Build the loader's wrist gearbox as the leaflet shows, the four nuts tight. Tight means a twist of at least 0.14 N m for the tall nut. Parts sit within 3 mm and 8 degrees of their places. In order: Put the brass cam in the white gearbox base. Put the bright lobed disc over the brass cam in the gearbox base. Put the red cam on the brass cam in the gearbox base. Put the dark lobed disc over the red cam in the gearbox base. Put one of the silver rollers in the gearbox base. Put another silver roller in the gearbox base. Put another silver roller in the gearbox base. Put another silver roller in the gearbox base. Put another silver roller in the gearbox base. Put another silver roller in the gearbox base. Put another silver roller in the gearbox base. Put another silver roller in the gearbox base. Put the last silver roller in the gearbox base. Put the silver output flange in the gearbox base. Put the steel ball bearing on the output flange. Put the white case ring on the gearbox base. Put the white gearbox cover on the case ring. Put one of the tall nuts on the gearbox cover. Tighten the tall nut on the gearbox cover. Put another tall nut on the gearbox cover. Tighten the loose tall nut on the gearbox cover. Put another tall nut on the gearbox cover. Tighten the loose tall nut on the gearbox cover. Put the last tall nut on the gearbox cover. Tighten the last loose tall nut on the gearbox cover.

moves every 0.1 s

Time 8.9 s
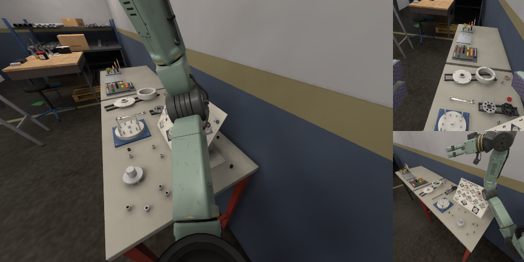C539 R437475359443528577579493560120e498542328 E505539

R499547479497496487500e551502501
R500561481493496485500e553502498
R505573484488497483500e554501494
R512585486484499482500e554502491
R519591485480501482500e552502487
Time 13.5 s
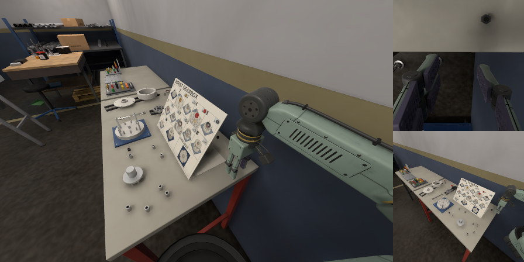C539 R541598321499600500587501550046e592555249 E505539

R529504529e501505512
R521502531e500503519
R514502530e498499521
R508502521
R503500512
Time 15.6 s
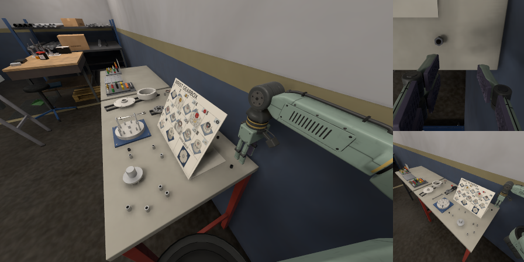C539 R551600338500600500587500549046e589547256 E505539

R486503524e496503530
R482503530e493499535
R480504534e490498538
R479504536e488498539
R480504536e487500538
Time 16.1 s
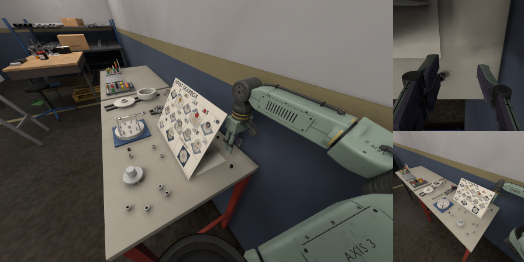C539 R542602353500600500587500549046e585547274 E505539

R480503537e485502538
R480504537e483503538
R480503538e481503537
R480501538e479502536
R479500538e477503536
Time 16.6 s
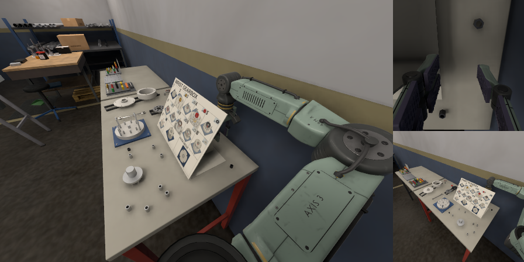C539 R531603372500600500587500549046e575548294 E505539

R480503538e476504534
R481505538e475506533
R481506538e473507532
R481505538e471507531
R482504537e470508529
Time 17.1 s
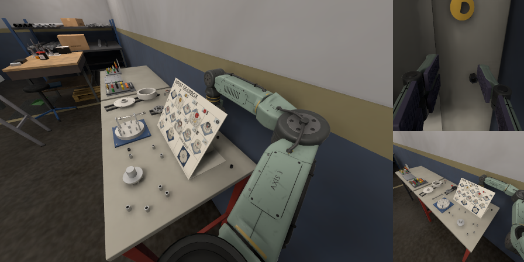C539 R521605392500600499587500549046e561552312 E505539

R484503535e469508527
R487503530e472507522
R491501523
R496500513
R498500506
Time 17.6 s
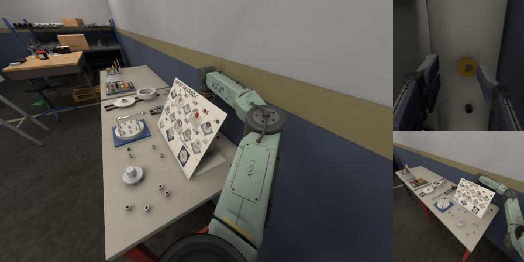C539 R515606405500600500587500550046e548555322 E505539

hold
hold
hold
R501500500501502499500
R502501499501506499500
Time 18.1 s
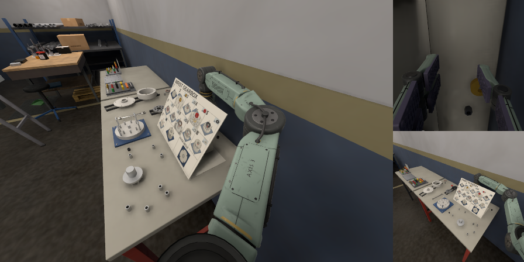C539 R515606406501600501587499549046e548555322 E505539

R504501497501514499500
R507501496502522498500
R509500494503534497500e508490492
R512500492504543497500e509487490
R513500491505549498500e510486488
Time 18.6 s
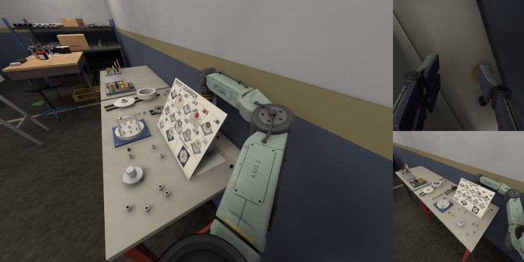C539 R518607404505600503599495512046e552552319 E505539

R514501492506551498500e510491489
R513500492507552498500e512499491
R512499492508550499500e512499491
R509499493508543500500e509497492
R507499494506534500500e508503495
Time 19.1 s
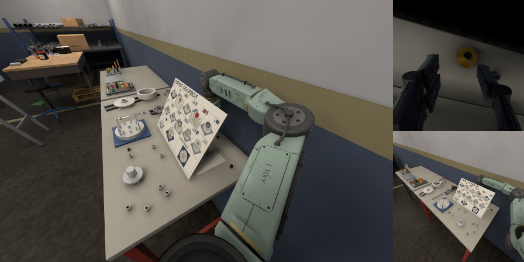C539 R525607400513599508571496430046e557549313 E505539

R504499496504521500500e506507499
R503500499502511500500
R501500500
hold
hold
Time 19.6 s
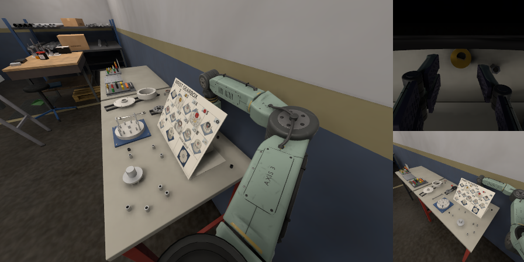C539 R526607398515598509549500413046e559551313 E505539

hold
R501501500
R502503499
R503505498
R503506499
R502505500
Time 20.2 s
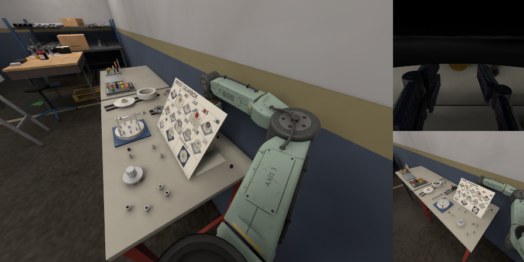C539 R527609398515598509550500413046e560552312 E505539

R501505500
R501505500
R502505501
R502505501
R501506501
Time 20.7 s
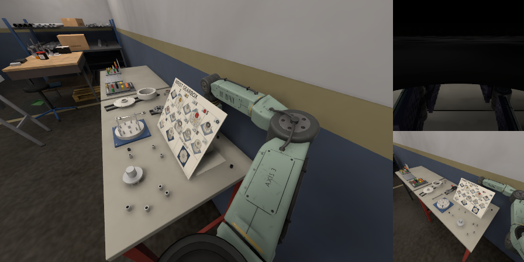C539 R528611398515598509550500413046e560553313 E505539

R501506501
R501506501
R501505500
R501505500
R501505500
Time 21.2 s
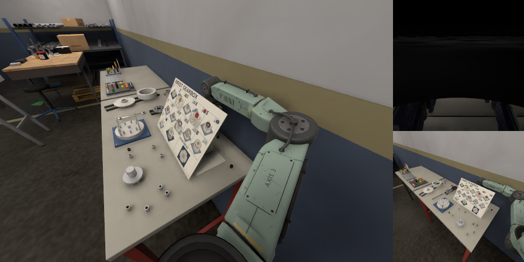C539 R529614398515598509550500413046e561555313 E505539

R501506500
R501506500
R501506500
R501506500
R501504500
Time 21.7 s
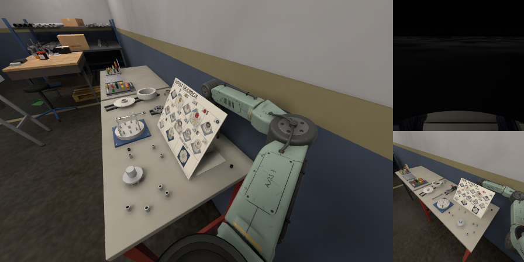C539 R529617398515598509549500413046e561556313 E505539

hold
hold
hold
R500501501500501500474
hold
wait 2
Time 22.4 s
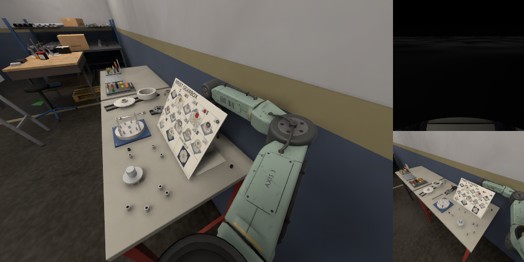C539 R529617399515598509549501413035e561556313 E505539

R501501499
hold
hold
R500499499
R500497499e498495500
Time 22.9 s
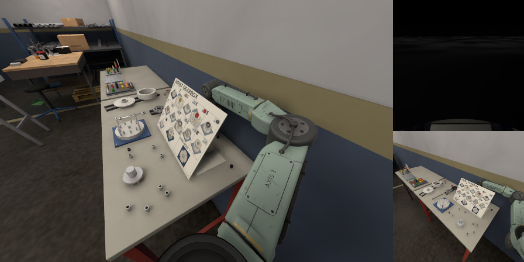C539 R529617399515598509549501413030e562556313 E505539

R499489499499498500500e497492500
R497482499499496500500e496490500
R494481497498491501500
R493484496497484501500
R495489494495473501500
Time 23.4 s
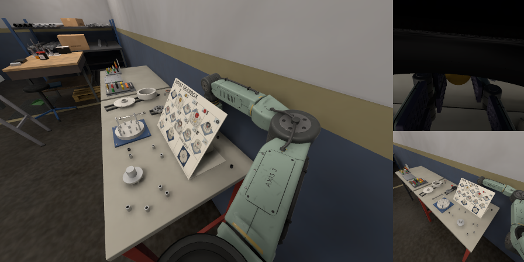C539 R527610397513599508560499420030e561553312 E505539

R497492491493463501500e503500498
R498494489493459501500e505500496
R497494489494459501500e506502496
R498495487495460501500e508503494
R500496485495461502500e510504492
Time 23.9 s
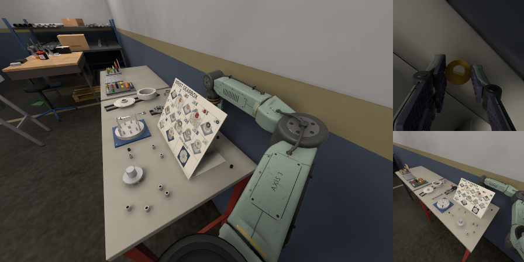C539 R526606392507600505597494477030e564554310 E505539

R501496482495462502500e512505490
R503496479496464503500e514505488
R505497477497469503500e516504485
R508497475498475502500
R512497470498481501500
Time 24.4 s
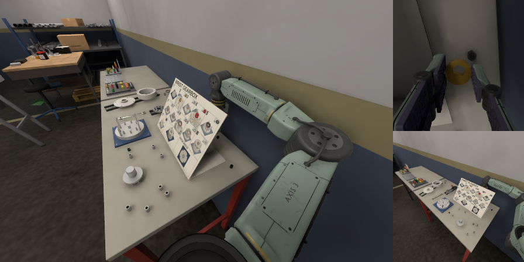C539 R528605381501600502593498536030e572556303 E505539

R517498464498486501500
R520497460499491501500e524501465
R520496459499496501500e522497462
R520495460
R521495461
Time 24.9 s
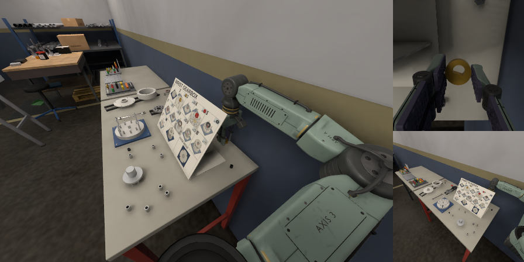C539 R537603361500600501587499549030e583556285 E505539

R521496462
R521496460e515501459
R518495457e512498457
R514494454e510499455
R504493459499500500500e507500464
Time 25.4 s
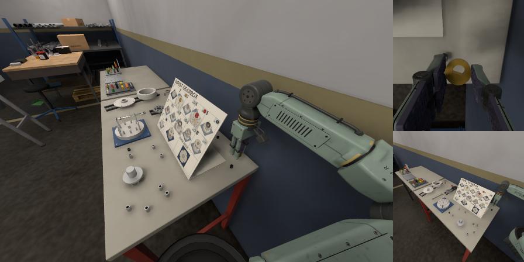C539 R547600340500600501587499549030e591557263 E505539

R493493467499499500500e503498476
R480492472499496500500e500495488
R470491474499492500500e499494496
R464490475499489500500e498493502
R462490476499487501500e497493507
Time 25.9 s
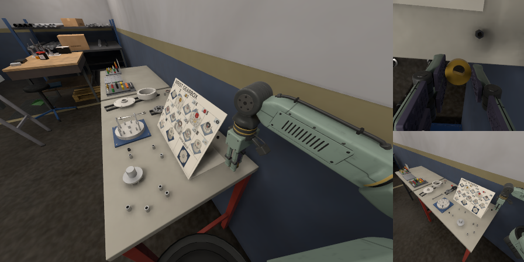C539 R536596325501600501581499558030e591555256 E505539

R463492480499487501500e497494511
R463493483499487501500e496492515
R463494485499487501500
R463494488500487500500
R462494491500487500500
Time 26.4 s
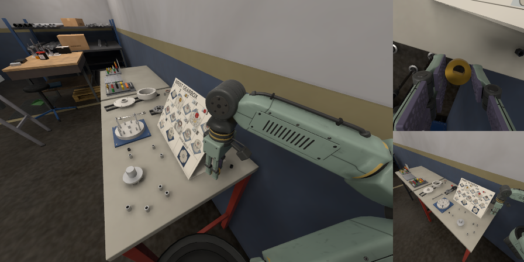C539 R519593316500600500567500574030e589550264 E505539

R463495494500487501500
R469495497499489501500e489490525
R477496499499492501500e490491519
R487497500500495501500
R493499500
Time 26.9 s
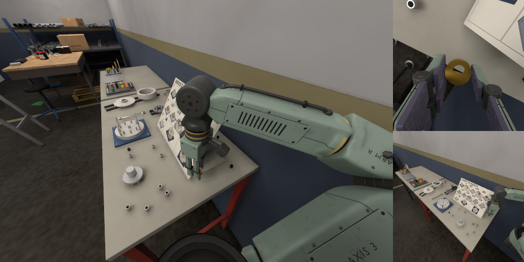C539 R504590314500600499552500585030e583546275 E505539

hold
hold
hold
E507501
E528506
E560512
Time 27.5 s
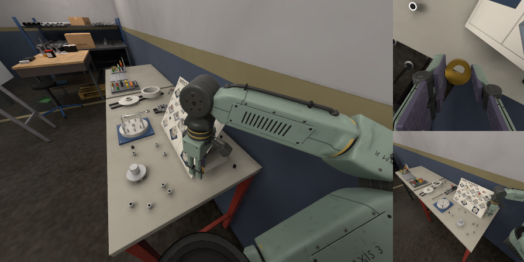C540 R507590314500600500556500583030e586545272 E508540

E595519
E624525
E643529
E648530
E640528
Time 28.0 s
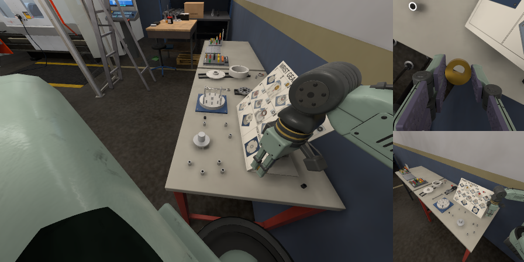C547 R558587295500600500595500532030e594543214 E546548

E620524
E588518
hold
hold
hold
